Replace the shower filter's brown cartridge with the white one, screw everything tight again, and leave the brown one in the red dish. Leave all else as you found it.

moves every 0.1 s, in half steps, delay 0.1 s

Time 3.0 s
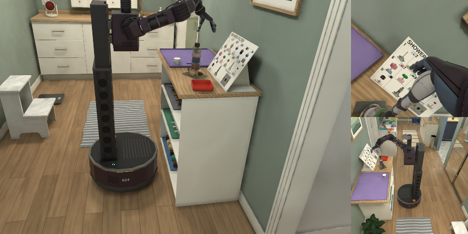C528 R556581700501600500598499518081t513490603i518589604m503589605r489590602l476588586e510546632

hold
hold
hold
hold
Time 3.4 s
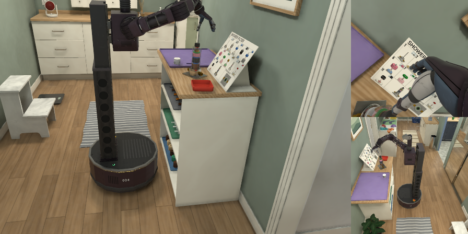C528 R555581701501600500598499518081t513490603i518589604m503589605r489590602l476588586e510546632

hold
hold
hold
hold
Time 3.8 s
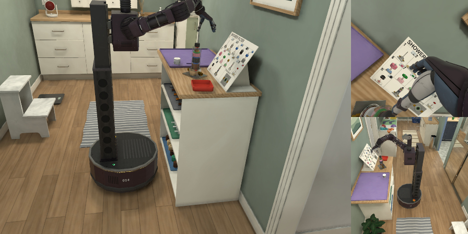C528 R555581701501600500598499518081t513490603i518589604m503589605r489590602l476588586e510546632

Ri501500500r500491501l500498501
Rm501500500r500464495l502480506
Ri502500500m502500500r502446473l505455497
Rr502455456l506448474
Rl504465460
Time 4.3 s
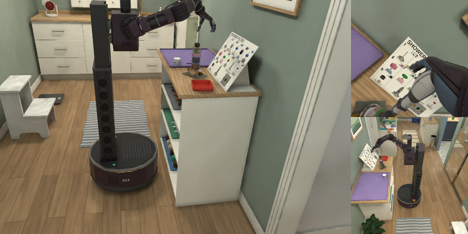C528 R555581701501600500598499518081t513490603i519589604m505589605r490544589l479556590e510546632

hold
Rl500499486
Rr500500498l501500498
Rr500501497l500500498
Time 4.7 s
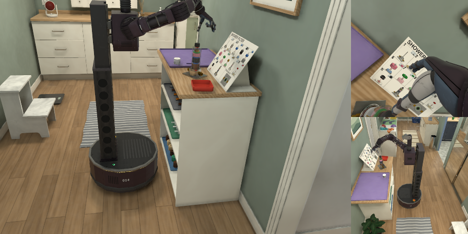C528 R555581701501600500598499518081t513489603i520589604m505589605r491533559l482532552e510546632

R492502507506502503500r500501497l501500498
R486504517514504508500e498500497
R478506526523508517500l500500499e498498497
R470504537533512525500r500500499e498496497
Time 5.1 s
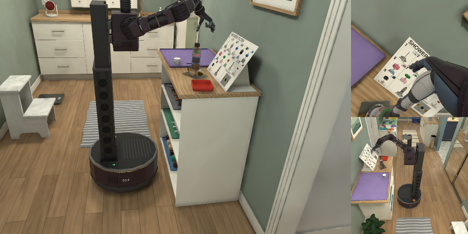C528 R553582704495600509599503515081t513489603i520589604m505589605r491534556l482532551e509546632

R462502547542518534500e497498495
R455498555550522541500e496498493
R447490562558530550500e495498491
R445478565562538562500e495498491
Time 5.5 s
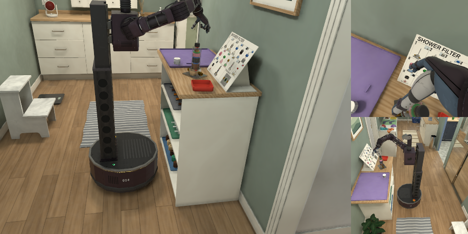C528 R543582715473587542596527505081t513489603i520589604m505589605r491534556l482532550e509545631

R446464567567546575500e495498491
R452448566571552586500e496500489
R465436561573560597500e493494488
R481424552571566611500e493496488
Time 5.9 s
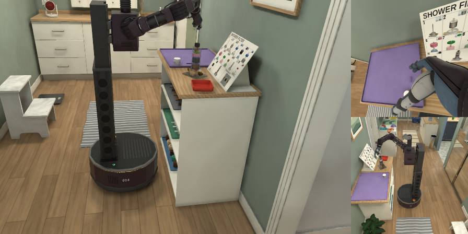C528 R533571730461535585566575500081t513489603i520589604m505589605r491534556l482532550e508545629

R501414543572570625500e493498488
R523412528571574635500e495500487
R545420511570574642500e492496486
R562432495570574649500
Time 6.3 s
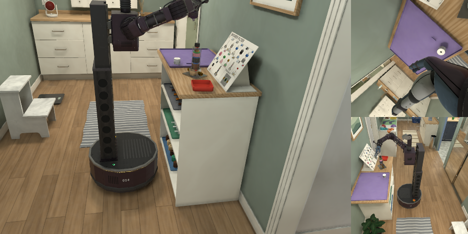C528 R537552737510471595488595530081t513489603i520589604m505589605r491534556l482532550e506543627

R575448479571572651500
R579466465571570651500
R577488453570570646500
R566510447570570642500
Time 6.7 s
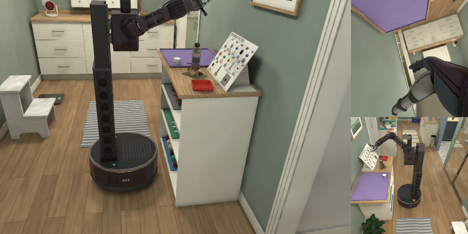C528 R556544730581483557448525581081t513489603i520589604m505589605r491534556l482532550e505542625

R550530442567570632500
R532546439561570626500
R513560438556570617500
R494568439549570608500e490490490
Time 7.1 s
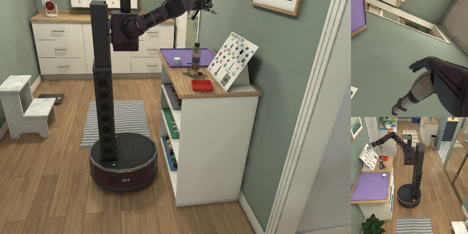C528 R565554716587546520502458591081t513489603i520589604m505589605r491534556l482532550e503541623

R477574442540570601500e488488491
R463572445532566590500e487486493
R453568448524562580500e489490492
R448560451517558571500e490490494
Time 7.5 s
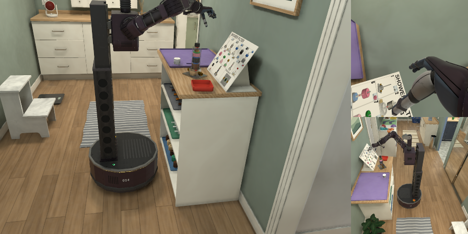C528 R559571703547588505567461563081t513489603i520589604m505589605r491534556l482532550e501539621

R443552456511554560500
R445542462506548552500
R451532470503538542500
R460522477500530532500
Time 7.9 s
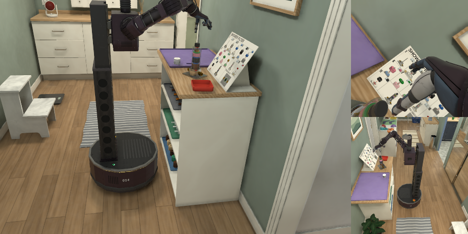C528 R547581694512599501593488533081t513489603i520589604m505589605r491534556l482532550e499538620

R470514483498522522500
R479508491498512513500
R489504497499506507500
R496502500499502503500
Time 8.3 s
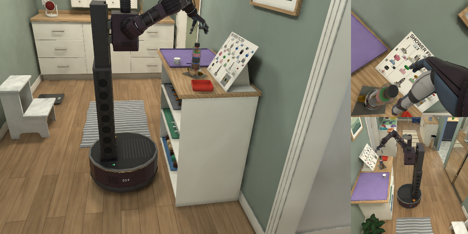C528 R542583691501600500597499523081t513489603i520589604m505589605r491534556l482532550e499537620

hold
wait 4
R497498504
R496498505
hold
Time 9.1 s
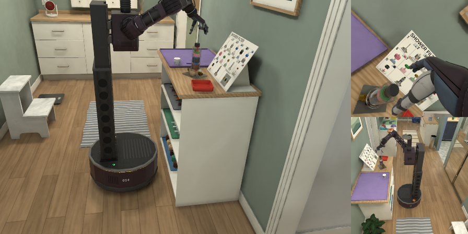C528 R542583691501600500597499523081t513489603i520589604m505589605r491534556l482532550e499537620

R497498504
hold
hold
R499512503500524500500t500501500i500497501m500499500e493472520
R499526503500550500500t500514503i500490503m500493501r500500499l500501499e486444549
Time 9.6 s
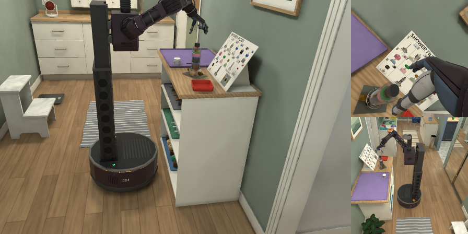C528 R542584691501600500598499518081t513490603i520589604m505589605r491534556l482532550e499535622

R499528503500572500500t500504501i500493501m500495500r500499500l500501500e484430578
R499524503500582500500t500507501m500495500r500499500e483432597
R499522503497588499500m500496500r500500501e482438611
R499522503497588499500i500498499m500496499e487456613
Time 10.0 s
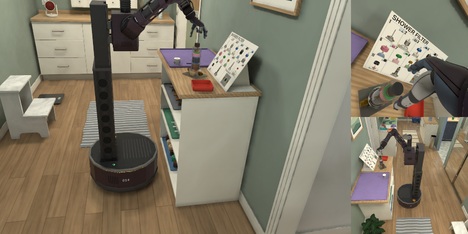C528 R542590691500600500594500465071t513498605i520581606m505583605r492533556l482533550e495522640

R499522503499588498500t500503500i500496500m500495500r500501500e490474609
R500524500499584498500t500508500i500490500m500491500e496488599
R500532500500562500500t500510499i500489500m500488500e506504572
R499540503500538500500t500509500i500496500m500494500
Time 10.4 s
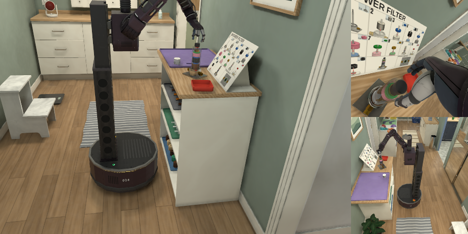C528 R542595691500600499562499421055t513505605i520572606m505574605r492534556l482533550e495519659

R498538501t500502500i500496500m500495500
R498526501500506500500t500508500i500492500m500492500
Rt500510500i500488500m500488500
Ri500489500m500489500
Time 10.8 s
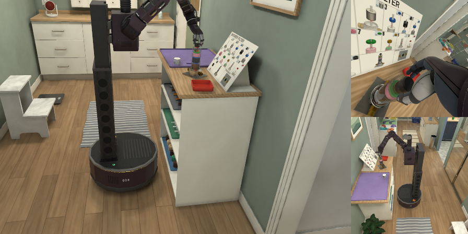C528 R542601691500600499555499416038t513513605i520564606m505564605r492534556l482533550e497522662

Rt500504500i500494500m500495500
Rt500504500i500497500m500500499
Rt500506499i500496499m500496499
Rt502523493i499488497m500488496r500500498l501500498
Rt504536484i498480493m499480492
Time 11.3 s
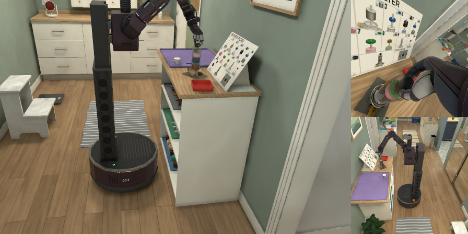C528 R542601690500600499555499417026t513521605i520558605m505560605r492534555l482533550e497522662

R497500502500492500500t504535483i497480492m499480491r500500497
R497498502500450500500t503531486i497481493m499481492l500500498
R497498502500404500500t502526490i497485496m500484495r500500498e500500410
R494498501500376500500t501521493i499488497m501487496r500500498l500500498e509522369
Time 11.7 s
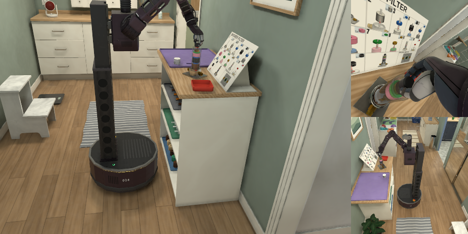C528 R542601691500600499578499438023t514522604i520556605m504559605r492534553l482533547e497521654

R493498504500370500500t499516495i499490497m501490497r500500498l501500498e523562340
R495500503502372499500t498511497i499492498m501492498r500500498e520586340
R494500501503372501500t498508498i499494498m500493498r500500498l500501498e510600354
R494498501500382500500t499507499i499496500m500495499r500500498l500500498
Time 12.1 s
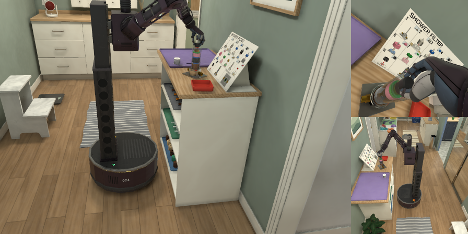C528 R542601692501600500598500522025t513520604i520556605m505559605r492534550l482534545e500535624

R494498501500390500500t500505499i500497499m500496499r500501498l500501499
R496498500502396499500t500508498i500496499m500495498r500501499e497562445
R497500499503400501500t500510498i500495499m500494498e512580459
R497500499501398502500t501512498i499494499m500493498r500501499l500500499
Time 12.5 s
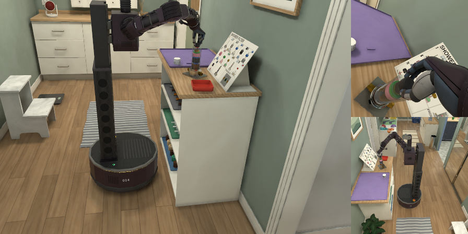C528 R542601693501600500558499582026t512519604i520556605m505559605r492535549l482535544e500549612

R497498499500394500500t501518495i499492498m500491497
R497498499500386500500t501519495i498491498m500490497l500500499
R500498500500380500500t500516496i499492498m500491497r499501499
R500500500500376500500t500512497i499494498m500493498e546516575
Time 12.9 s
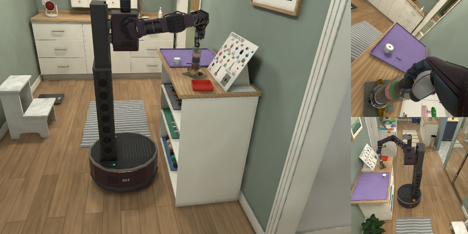C528 R541601693500600500486500599025t514520604i520556606m505558605r492535548l482535543e507560617

R500498500502408499500t499505499i500497499m500497499r500501500e531490563
R499498503t499500500i500501500m500501500r501499500
R499500503497524499500t499498500i500502500m500503500
R497500502496584500500t498496500i500504500m500505500
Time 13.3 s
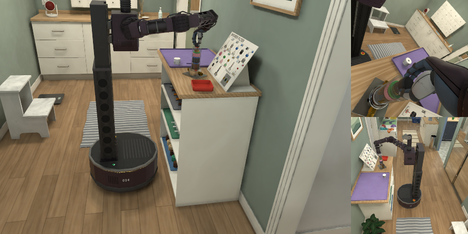C528 R541601693500600502454498589028t515518605i521558606m505560605r492535548l482535543e510559623

R497500502498614501500t498493500i500510500m500508500r500500501l500500501e451464433
R495498503500616500500i499511500m500506500r500499505l500499505
R496496505500610500500t499497500i499507500m500503500
R497498506502606499500i499501500l500499502
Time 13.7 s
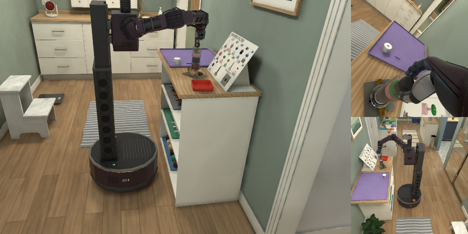C528 R541601692500600500530500595043t513512605i520568606m505567605r492534551l482534547e502550613

R497498504501598497500r499500502l500500501
R497500504499596498500r499500503l501499503e487452518
R499498503500598500500r500500502l500500501e511488524
R502498503500604500500r500500502l500500501
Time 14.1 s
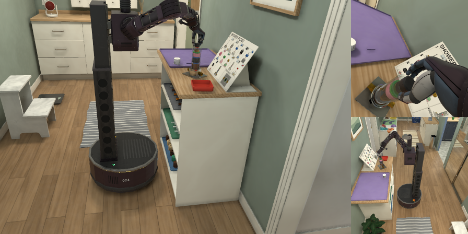C528 R541601692500600500583500556042t512512605i520567606m505566605r492534554l482533549e499542616

R504498503500612500500l500500501
R503498505499622498500e517444605
R499500507497628499500e496414640
R499500503497630499500t500505500i500495500m500495500e475404665
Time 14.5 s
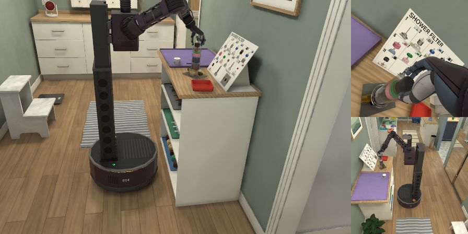C528 R542601691500600500598500479042t512512605i520567606m505566605r492534555l482533550e502532635

R502496499497632499500e468426664
R501496497497620499500t500511500i500488500m500489500
R498498501497576499500t501509499i500495499m500496499
R498500501t502522493i499490497m500489496r500500498l500500498
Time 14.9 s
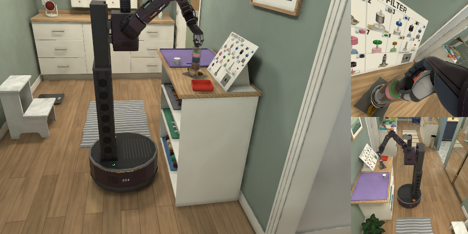C528 R542601691500600499556499417028t512519605i520559606m505561606r492534555l482533550e499523659

Rt505537482i498483493m500481491
R496498500500488500500t505537481i498483493r500500497l501500498
R497496502500444500500t503531486i498485495m499482493l501501498e487486464
R495496503500400500500t501526490i498487496m499484494r500500498
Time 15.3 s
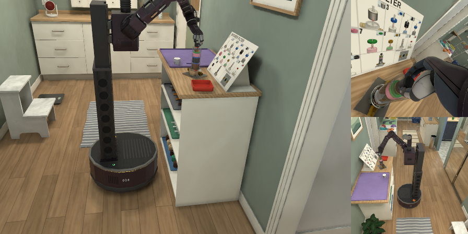C528 R542601691500600499566499425023t514523604i520557604m505560605r492534553l482533548e498523657

R495498503500376500500t501523492i499489497m500486495r500500498l500500498e499514379
R495498503501372502500t500522492m501488496r500500498l500500498e519558345
R495496503501372502500t500521493i499490498r500500498e523594336
R496496500502374499500t500520493i499491498m500488496r500500498l500500498
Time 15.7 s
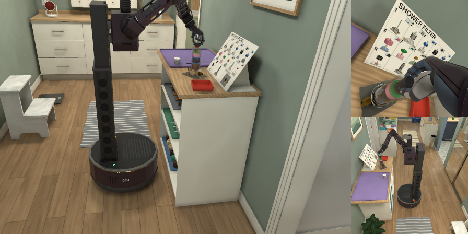C528 R542601692500600499600500502024t513522604i520557605m505560605r492534550l482534545e500532630

R496496500502382499500t500515496i499494499m500491498r500500498l500501498
R496496500502390499500t500515496i499495499r500501498
R498496501500396500500t500512497i499495499m500492498
R498498501502400499500t500511497i499496499m500493498l500501499e509564467
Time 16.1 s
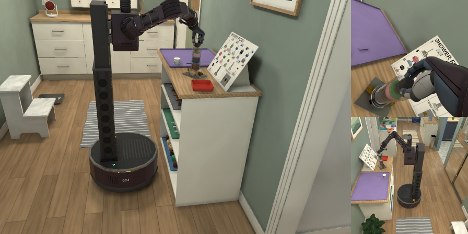C528 R542601692500600500570500571025t513521604i520557605m505560605r492534548l482534543e499544614

R498498501500398500500t499510497i500497499r500501499
R499498498500392500500t499513497i499496499
R500498500500386500500t500517495i499494499m500491497
R500498500501380502500t500525491i498489497m499487495r499501500
